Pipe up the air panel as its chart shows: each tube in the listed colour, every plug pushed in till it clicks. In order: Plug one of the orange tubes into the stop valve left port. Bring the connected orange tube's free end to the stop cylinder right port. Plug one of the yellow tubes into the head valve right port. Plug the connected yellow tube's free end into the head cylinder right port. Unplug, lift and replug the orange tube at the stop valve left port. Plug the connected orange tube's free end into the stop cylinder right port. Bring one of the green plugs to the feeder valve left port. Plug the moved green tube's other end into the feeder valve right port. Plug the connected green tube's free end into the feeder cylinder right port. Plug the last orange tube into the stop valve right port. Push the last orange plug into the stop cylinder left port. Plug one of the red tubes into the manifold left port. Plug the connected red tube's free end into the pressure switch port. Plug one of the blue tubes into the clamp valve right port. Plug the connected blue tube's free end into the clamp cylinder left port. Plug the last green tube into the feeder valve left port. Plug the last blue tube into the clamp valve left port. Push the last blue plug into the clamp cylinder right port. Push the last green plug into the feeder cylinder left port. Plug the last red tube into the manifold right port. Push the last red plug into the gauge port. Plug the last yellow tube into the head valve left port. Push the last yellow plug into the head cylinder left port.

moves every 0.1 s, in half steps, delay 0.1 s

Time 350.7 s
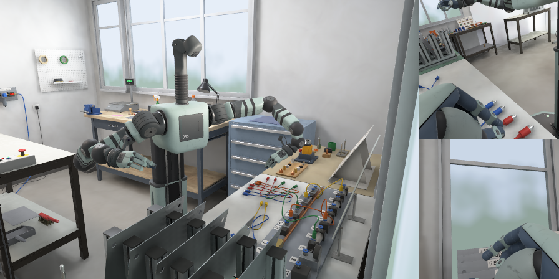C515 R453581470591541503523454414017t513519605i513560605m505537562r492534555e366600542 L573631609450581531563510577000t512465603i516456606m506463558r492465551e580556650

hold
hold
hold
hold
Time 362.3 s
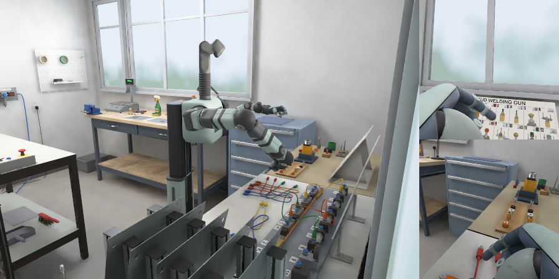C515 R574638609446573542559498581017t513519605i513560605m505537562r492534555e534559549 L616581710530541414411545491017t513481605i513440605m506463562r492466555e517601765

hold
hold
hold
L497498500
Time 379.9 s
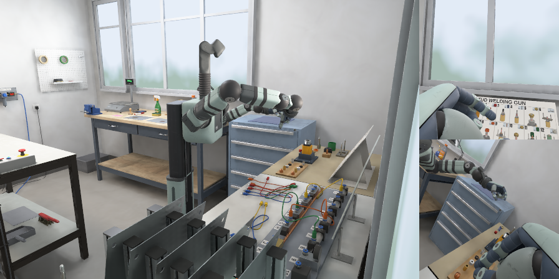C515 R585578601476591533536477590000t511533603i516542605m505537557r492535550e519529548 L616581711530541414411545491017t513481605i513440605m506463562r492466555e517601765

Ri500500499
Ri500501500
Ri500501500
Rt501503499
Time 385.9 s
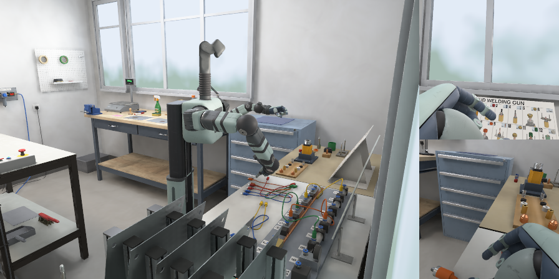C515 R565651624450573547566497575017t513519605i513560606m505537563r492534555e537565551 L616581709530541414411545491017t513481605i513440605m506463562r492466555e518601764

hold
hold
hold
hold
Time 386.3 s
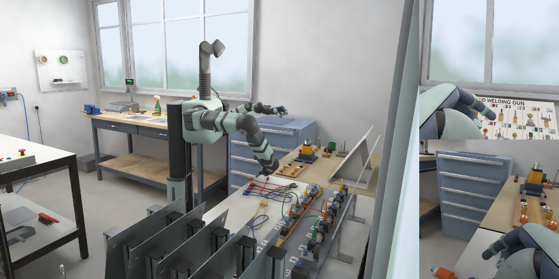C515 R565650624450573546566497575017t513519605i513560606m505537563r492534555e537565551 L616581709530541414411545491017t513481605i513440605m506463562r492466555e518601764

hold
hold
R498500499
hold
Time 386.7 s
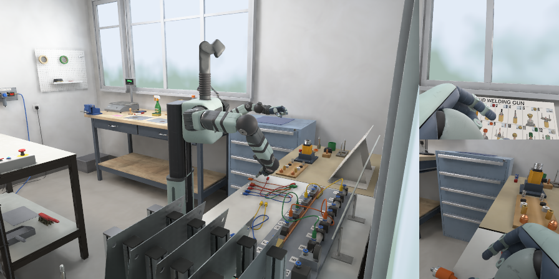C515 R565650624450573546566497575017t513519605i513560606m505537563r492534555e537565551 L616581709530541414411545491017t513481605i513440605m506463562r492466555e518601764

hold
R493500502t500501500i500498500
R475504513t500502499i500497499
R458512526500502500500t500508498i500491498m500500499r500500499
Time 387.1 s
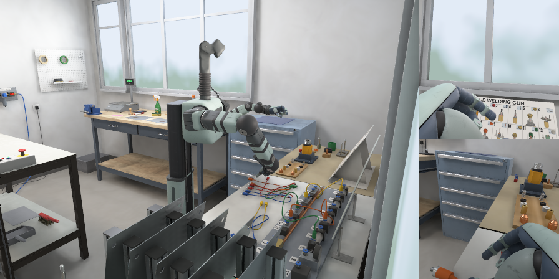C515 R565651624450573546566497575016t513520605i513560606m505537563r492534555e537565551 L616581709530541414411545491017t513481605i513440605m506463562r492466555e518601764

R455526526t500502499i500497499m500500499r499500500
R464536520t500507499i500493499m500500499r500500499
R479532511t501512497i502489497m500500497r500500498
R492522501500502500500t501514496i502486496
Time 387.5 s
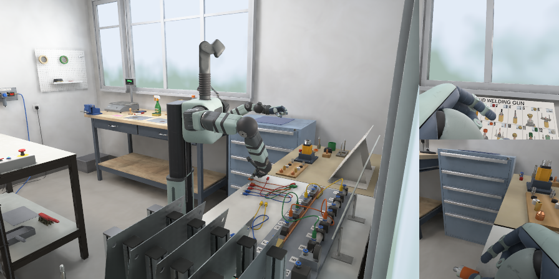C515 R556657630450573547566497575006t513526603i513553604m505537561r492534555e538570552 L616581709530541414411545491017t513481605i513440605m506463562r492466555e518601764

R497510498t499494502i499506502m500500501r500500501
Rt498490502i498510502m500500502
Rt498489502i498511502r500500502
Rt498494501i499505501m500500501
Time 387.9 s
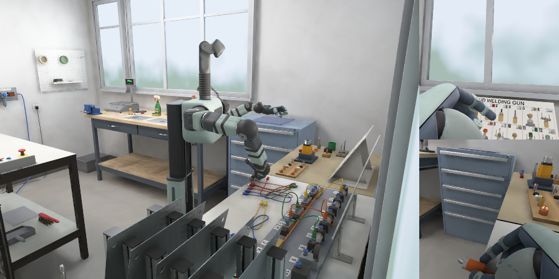C515 R556659630451573547567497574007t513525604i513554605m505537561r492534554e538571552 L616581709530541414411545491017t513481605i513440605m506463562r492466555e518601764

hold
hold
hold
Rt499500500
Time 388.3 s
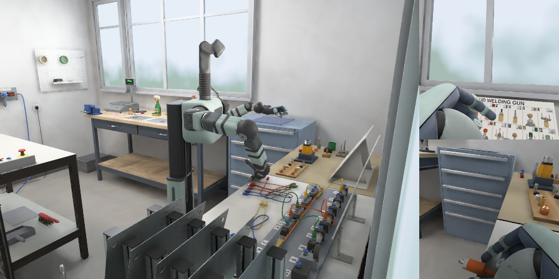C515 R556659630451573547567497574014t513520605i513557606m505537562r492534555e538571552 L616581709530541414411545491017t513481605i513440605m506463562r492466555e518601764

Rt499501500
Ri499502500
Rt499502500i499500500
R498504499t500506500i500495500
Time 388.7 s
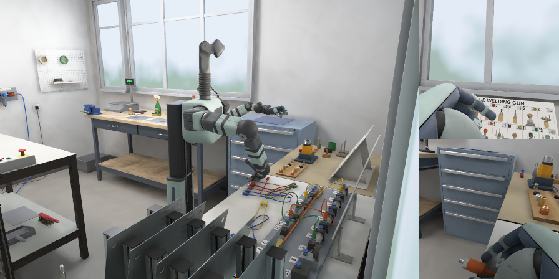C515 R556659630451573547567497574014t513520605i513557606m505537562r492534555e538571552 L616581709530541414411545491017t513481605i513440605m506463562r492466555e518601764

R498506499t500507500i500494500
R497508498t500507500i501494500
Rt499507499i500493499
Rt499507499i501492499
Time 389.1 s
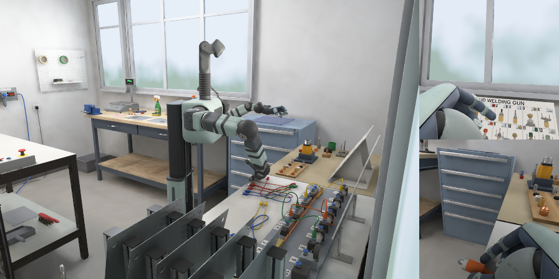C515 R556659630451573548567496574007t514526605i513554606m505537562r492534555e538571553 L616581709530541414411545491017t513481605i513440605m506463562r492466555e518601764

Rt498507499i500492499
Rt499505498i501493498
Rt500512496i502487495m500500498r500500498
Rt501517493i503481492m500500497
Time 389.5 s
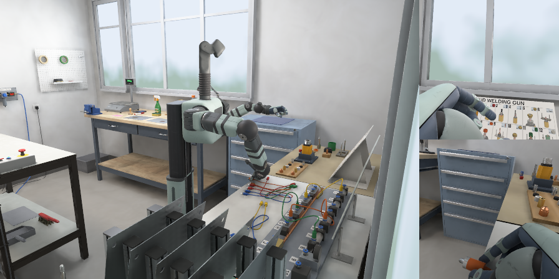C515 R556659630451573548567496574003t514529605i513552607m505537562r492534555e538571552 L616581709530541414411545491017t513481605i513440605m506463562r492466555e518601764

Rt500518493r500500497
Ri502481492m500500497
Rr500500498
Rm500500497r500500498
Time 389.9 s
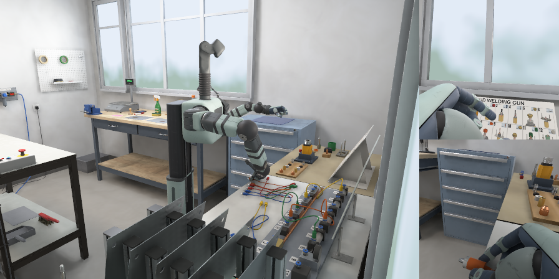C515 R556659630451573548567496574001t513530605i513550606m505537558r492534552e538571553 L616581709530541414411545491017t513481605i513440605m506463562r492466555e518601764

hold
Rm500500497r500500498
hold
Rt501517493m500500498r500500498
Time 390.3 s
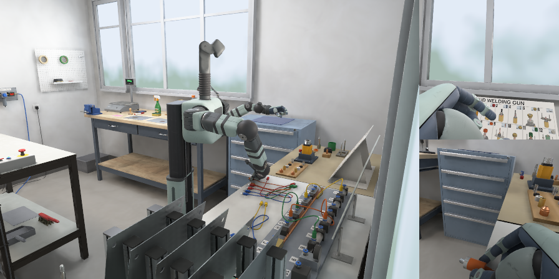C515 R556659630451573548567496574001t514530605i513550606m506537556r492534550e538571553 L616581709530541414411545491017t513481605i513440605m506463562r492466555e518601764

hold
hold
Rm500501499r500501499
hold
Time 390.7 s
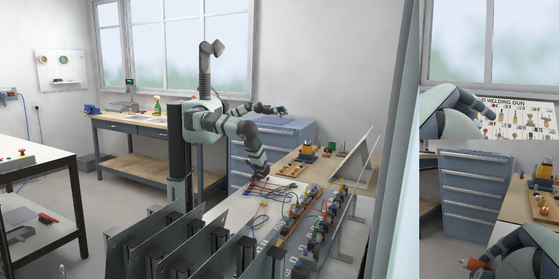C515 R556659630451573548567496574001t514530604i514550606m506537554r492534549e538571553 L616581709530541414411545491017t513481605i513440605m506463562r492466555e518601764

hold
hold
Rr500501499
hold
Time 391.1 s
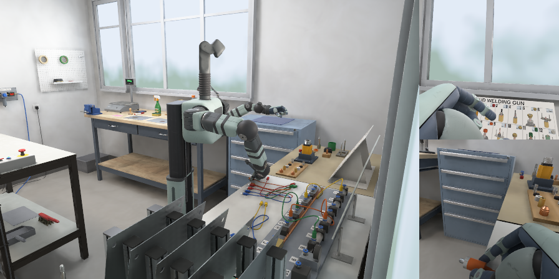C515 R556659630451573548567496574002t514530604i514550606m506538553r492535548e538571553 L616581709530541414411545491017t513481605i513440605m506463562r492466555e518601764

hold
hold
hold
hold
